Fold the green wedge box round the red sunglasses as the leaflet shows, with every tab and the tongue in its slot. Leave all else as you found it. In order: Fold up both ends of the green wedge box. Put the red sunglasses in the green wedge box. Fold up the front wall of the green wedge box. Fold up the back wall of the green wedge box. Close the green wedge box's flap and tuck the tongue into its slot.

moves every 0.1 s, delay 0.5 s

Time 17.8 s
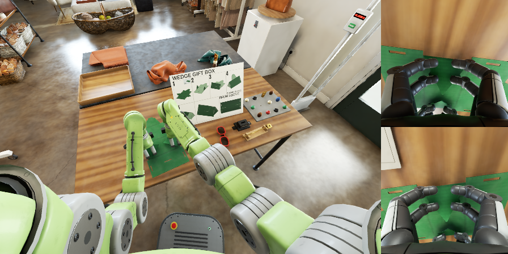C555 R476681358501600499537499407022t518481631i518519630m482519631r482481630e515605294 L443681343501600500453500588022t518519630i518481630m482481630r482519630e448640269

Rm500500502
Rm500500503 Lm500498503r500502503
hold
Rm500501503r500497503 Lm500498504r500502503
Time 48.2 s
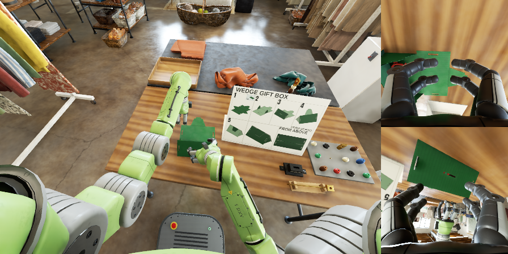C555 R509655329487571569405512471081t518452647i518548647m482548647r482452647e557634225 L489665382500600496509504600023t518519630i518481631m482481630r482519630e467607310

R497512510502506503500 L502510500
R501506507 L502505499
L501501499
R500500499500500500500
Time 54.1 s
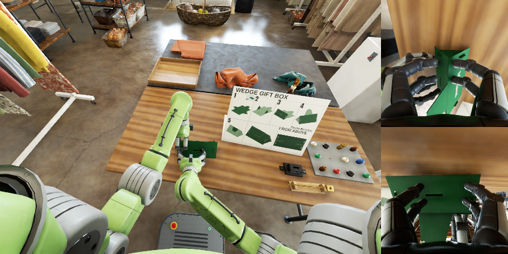C555 R502670331507558581400505506069t518457644i518542644m482542644r482459643e560639231 L489663344499599486509514599033t518525631i518476631m482476630r482523630e462611282

R504484494501488478500t500504500i500493500m500494500r500505500 L504509501507499493500
R504484495502488478500t500505500i500495500m500495500r500505500 L503512499505499494500
R504484495502487478500t500507500i500495500m500496500r500503500 L502513499503500495500
R504486498501487478500 L502513499
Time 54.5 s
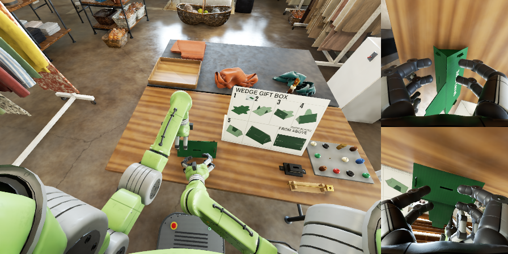C554 R508664323510555583407534488041t518471632i518528631m482528631r482473631e566636228 L489662346501599490508510599046t518531631i518469631m482470630r482531630e461613281

R503487501501488478500t500504500 L501512499
R502488505501488478500t500504500 L501509499
R502490510501487478500t500499500r500501500 L500507499
R502493515502487478500t500503498i500493497m500493497r500507497
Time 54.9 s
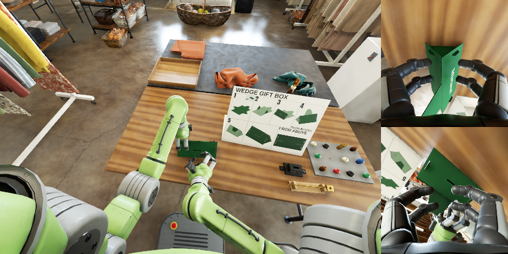C555 R510658321511551585424559474029t518475631i518520631m482520631r482481631e569635228 L491665347509600498507501600045t518531630i518469631m482469630r482531630e459618277

R501495519502487479500t500502500i500500499m500499500r500501500 L499501499
R500496519501489481500t500505499i500495498m500495498r500504498
R500497516501491485500t500501501i500503502m500503502r500497502
R499498509501495492500m500503501r500497501
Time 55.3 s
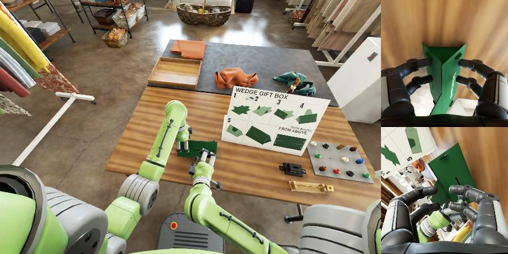C555 R512651322510546588458582461018t518482631i518516631m482516631r482484631e570633226 L492671347512599499508500600046t518531630i518469631m482469630r482531630e459621276

Li500501499
Ri500502500
R500500498500500500500 Lt500500501
R500499500 Lt500498501m500503500r500497500
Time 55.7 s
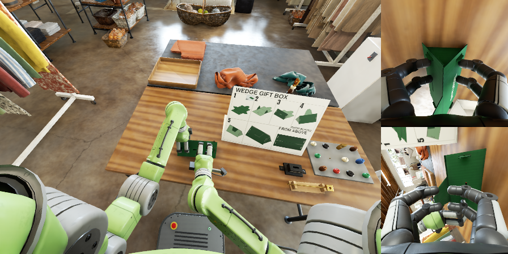C554 R512650331508543590491590458012t518485630i518513629m482513629r482487629e565634225 L492672347512599499508500600047t518531630i518468631m482469630r482531630e459621276

R500495510 L499502499i500500501m500505500r500495500
R500491520 L499503499t500501500
R500497523500501500500 L499505499m500501500r500498500
R500504521 L499506499t500497499i500507498m500506498r500495498
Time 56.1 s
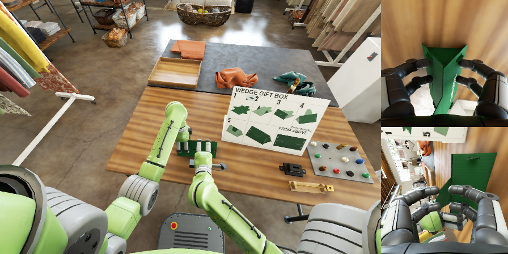C555 R512649332507542590497591458016t518484631i518516631m482516631r482484631e565634225 L492672347512599499508500600047t518531630i518468630m482469630r482531630e459621276

R500505517 L499506499
R501502513 Li500507498
R501500511
R500499511
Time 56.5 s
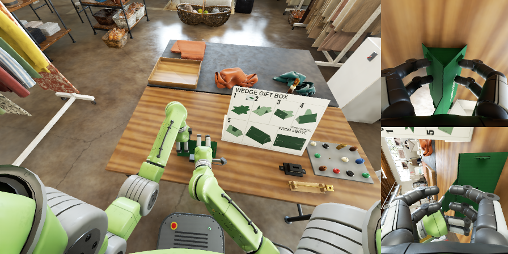C554 R513648340507542590497591458016t518484631i518516630m482516631r482484631e560635228 L492672347512599499508500600048t518532631i518468631m482470630r482528630e459621276

R500501510
R500503508
R500504504m500500502r500502499
R500505501r500503498
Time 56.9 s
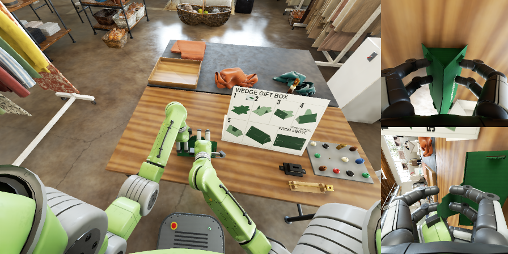C554 R513649346508542590496591458016t518484631i518516630m482516630r482483631e556636231 L492672348512599499508500600048t518532631i518468631m482470630r482528630e459622276

R500505499r500504498
Rm500503503r500505497
Rm500504504r500506497
Rr500507497
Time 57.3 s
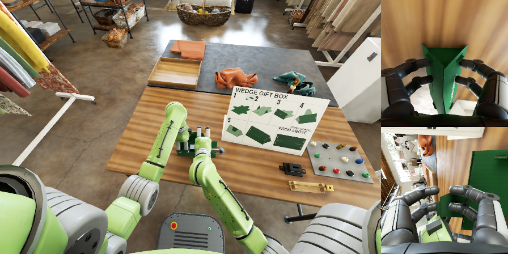C554 R513650349507542590496591458016t518484631i518516630m482515629r482481632e554636232 L492672348512599499508500600048t518532631i518468631m482470630r482528630e459622276

Rm500505504r500507497
R500502500499500499500r500508496
R500498501493500500500m500506504
R501494501487500501500r500508496
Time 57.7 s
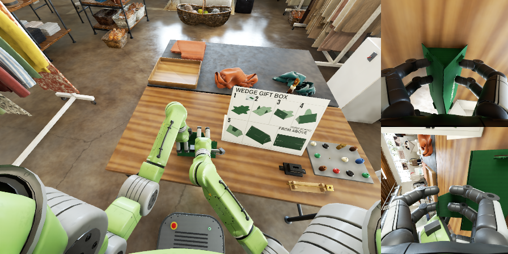C554 R513650349507542591496591458016t518484631i518516630m482514629r482481632e554636232 L492672348512599499508500600048t518532631i518468631m482470630r482528630e459622277

R500495501483500500500m500505503
R500498500482500500500
R499500499482500501500
R499503498482500501500r500501500
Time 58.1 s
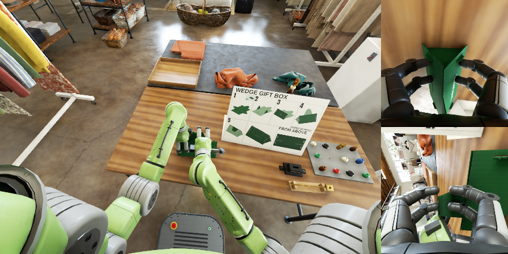C554 R513650349507544590496590457016t518484631i518516630m482514630r482482631e554636232 L492672348512599499508500600048t518532631i518468631m482470630r482529630e459622277

R499505496487500501500m500499499
R499506493492500501500m500498499r500498501
R499505484496500500500m500497498r500496502
R499504475497500500500m500497498
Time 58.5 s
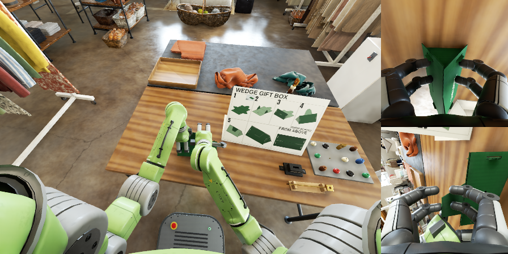C554 R513649349506567574495574433016t518484631i518516630m482520633r482488628e548633241 L492672348512599499508500600048t518532631i518468631m482470630r482528630e459622276

R498506472498500500500
R498511474497501500500
R498516479495500500500
R498520483494500501500
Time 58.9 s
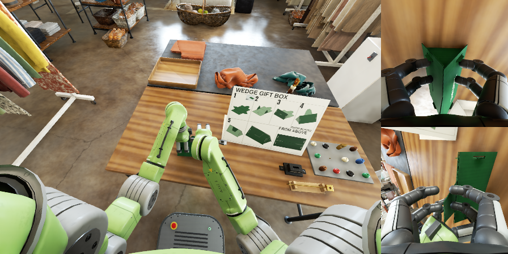C554 R513652344505577564494564423016t518484631i518516630m482518632r482487629e546632243 L492672347512599499508500600048t518532631i518468631m482470630r482528630e459621276

R499520489492500501500
R500518495492500500500
R500510501496500500500
R500504505502500500500
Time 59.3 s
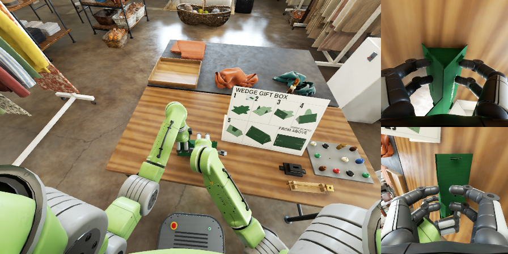C554 R512656333505580560494560420016t518484631i518516630m482516631r482484630e551632237 L492672348512599499508500600048t518532631i518468631m482470630r482528630e459622276

R500501505510500499500
R500501503516500499500r500499501
R500501502515500499500
R500501501513500499500
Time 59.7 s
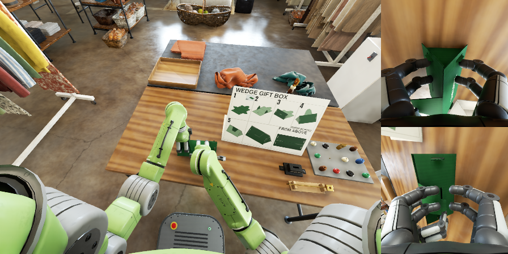C554 R512664330504585553493553415016t518484631i518516630m482516631r482484630e550632237 L492672347512599499508500600048t518532631i518468631m482470630r482528630e459622276

R500501502512500500500
R500501502511500500500
R500500504509500499500
R500500507507499499500
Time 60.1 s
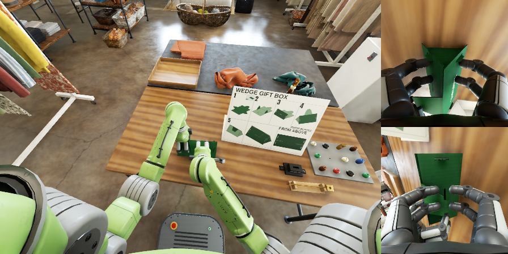C554 R512664333506574567494567426016t518484631i518516630m482516631r482484631e555634232 L492672348512599499508500600048t518532631i518468631m482470630r482528630e459622276

R500499509501500500500r500501500
R500498509495500501500m500498500
R500498507491500501500r500501499
R500498504490500500500
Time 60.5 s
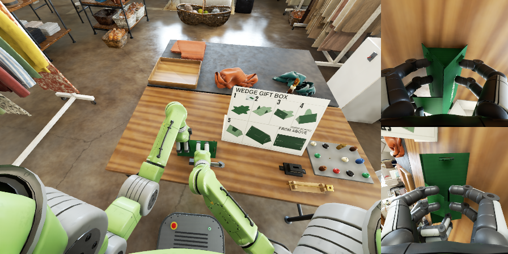C554 R512664334507562578495578438016t518484631i518516630m482517631r482484631e559635229 L492672348512599499508500600048t518532631i518468631m482470630r482529630e459622276

R500498503490500500500m500497499
R500498502491500501500
R500499501494500500500r500499501
R500500501m500497499
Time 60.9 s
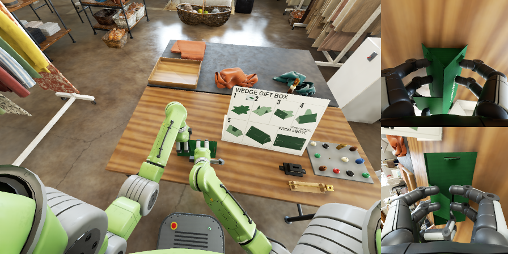C554 R512664337506566575494575434016t518484631i518516630m482517631r482484630e555635231 L492672348512599499508500600048t518532631i518468631m482470630r482529630e459622276

Rr500499502
Rr500498502
Rm500497498
Rr500498502
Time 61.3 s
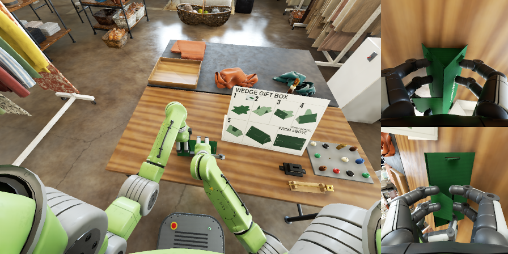C554 R512663338505574567494567426016t518484631i518516630m482517631r482485629e552634235 L492672348512599499508500600048t518532631i518468631m482470630r482529630e459622276

Rt501500500
hold
Rr500498503
hold
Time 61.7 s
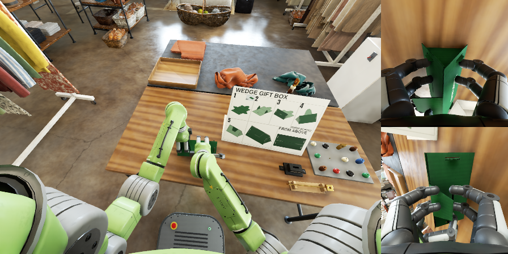C554 R512663338505575566494566426016t518484631i518516630m482516631r482485630e552634235 L492672348512599499508500600048t518532631i518468631m482470630r482529630e459622276

Rt499500500
Re502490497
R500502499504500500500e505491494 Le500503499
R500503497508500500500m500498499
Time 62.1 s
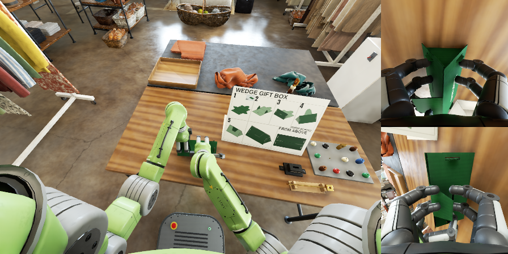C554 R512663338505575566494567426016t519484631i518516630m482516630r482484630e552634235 L492672348512599499508500600048t518532631i518468631m482470630r482529630e459622276

R500503496509500499500
R500504495509500499500
R499505492508500499500r500501500
R499508489506500500500m500499500r500502499
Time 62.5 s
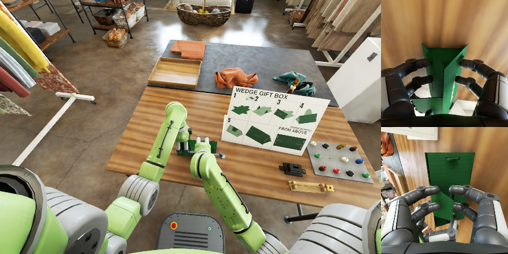C554 R512663338505573568494568427016t518484631i518516630m482516630r482484631e553633234 L492672348512599499507500600048t518532631i518468631m482470630r482529630e459622276

R499512489499500500500m500500501r500503498
R500514493495500500500m500501501
R500513498500500500500r500502498
R500511502506500500500m500501500r500502499
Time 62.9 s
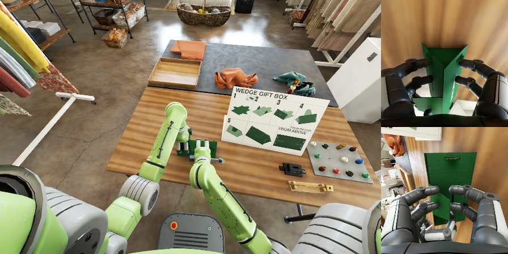C554 R512664336506563577495577437016t518484631i518516630m482515630r482481633e557633229 L492673348512599499508500600048t518532631i518468631m482470630r482529630e459622276

R499506502505500500500
R500501501502500500500r500501500
R500500500r500499500
Rr500499500
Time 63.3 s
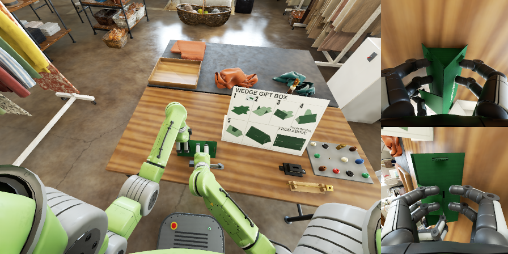C554 R512670333506564577495577436016t518484631i518516630m482515631r482484631e559634228 L492673348512599499508500600048t518532631i518468631m482470630r482529630e459622276

R500499499499500500500
R500495498495500500500
R500491497491500500500
R499488497490500500500
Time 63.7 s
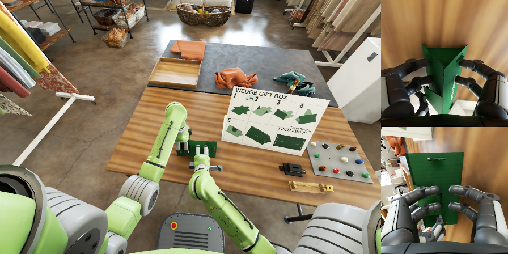C554 R512671334506560580495580440016t518484631i518516630m482516631r482484630e560634227 L492673348512599500508500600048t518532631i518468631m482470630r482529630e459622276

R499486497490500500500
R499489499489500501500
R500493500487500501500
R500495501487500501500
R499495501490500501500
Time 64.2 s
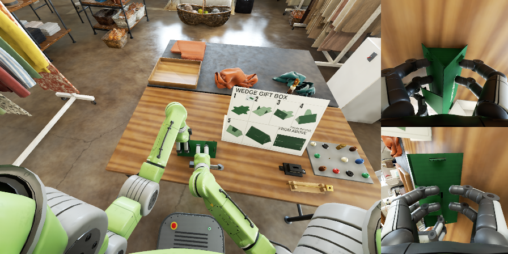C554 R512669333506567574495574433016t518484631i518516630m482516631r482484630e558633229 L492673348512599499508500600048t518532631i518468631m482470630r482529630e459622276

R500498502500500500500
R500500502511500499500
R500502501515500499500
R500501501514500499500
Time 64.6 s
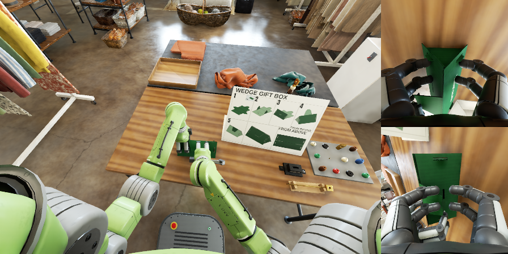C554 R512665332505579561494562421016t518484631i518516630m482516631r482484630e553631234 L492673348512599499508500600048t518532631i518468631m482470630r482529630e459622276

R500501502512500499500
R500501502511500499500
R500500504509500500500
R500500506507500500500
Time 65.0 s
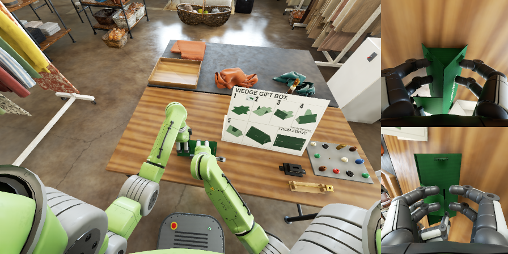C554 R512665333505576565494565424016t518484631i518516630m482516631r482484630e555632231 L492673347512599499508500600048t518532631i518468631m482470630r482529630e459622276

R500499508501500500500
R500498508495500500500
R500497507491500500500
R500498504490500501500
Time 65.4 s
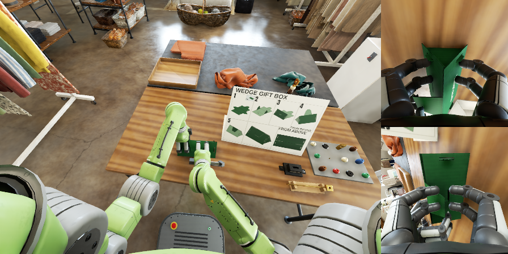C554 R512665334506563577495577437016t518484631i518516630m482516631r482484630e559633228 L492673348512599499508500600048t518532631i518468631m482470630r482529630e459622276

R500498503490500501500
R500498502491500500500r500500501
R500499502494500500500
R500500501
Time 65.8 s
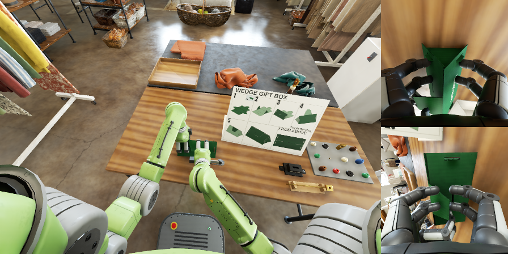C554 R512664337506565576495576436016t518484631i518516630m482516631r482484630e555633231 L492673348512599499508500600048t518532631i518468631m482470630r482529630e459622276

Rm500498499
Rt501499501r500499502
Rm500497499
hold
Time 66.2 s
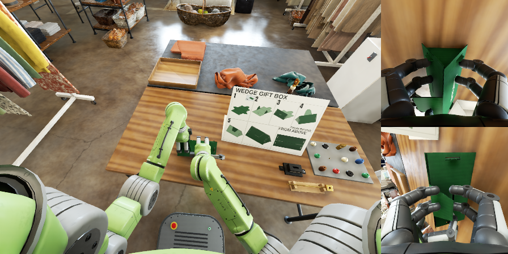C554 R512664338505574567495567426016t518485630i518516630m482517631r482484630e552633235 L492673348512599499508500600048t518532631i518468630m482470630r482529630e459622276

hold
Rr500498502
Rt499500499m500497498
hold
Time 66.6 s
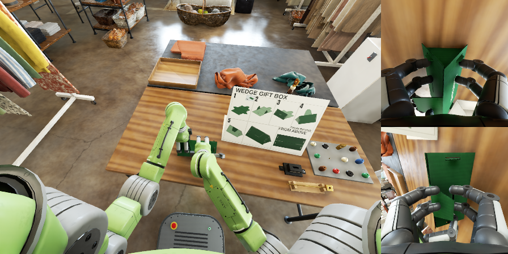C554 R512664338505575566494566425016t519484631i518516630m482517631r482485630e552633235 L492673348512599500508500600048t518532631i518468630m482470630r482529630e459622276

hold
hold
Rm500497498
hold
hold
